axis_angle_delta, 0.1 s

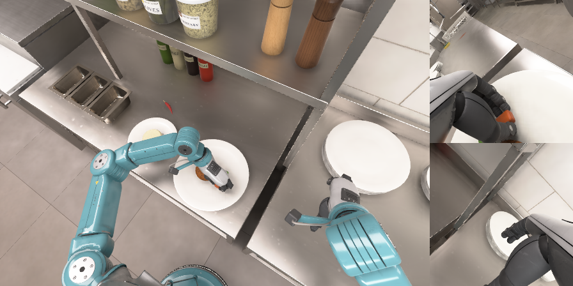R 544 -159 258, 0 0 -100, 100 0 0, 96, tips 15 -12 123, 21 106 124, 4 106 125. L 511 120 24, 0 0 -100, 0 100 0, 18, tips 15 -30 125, 21 -63 126, 4 -64 125. Camera 325 -33 805, 36 28 -89, 54 -84 -5

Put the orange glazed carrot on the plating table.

right position: 0.0 0.0 0.0
left position: 0.0 0.0 0.0; gripper: 0.2; thumb: 0.0 -0.2 -0.1; index: 0.0 0.2 0.0; middle: 0.0 -0.1 0.0
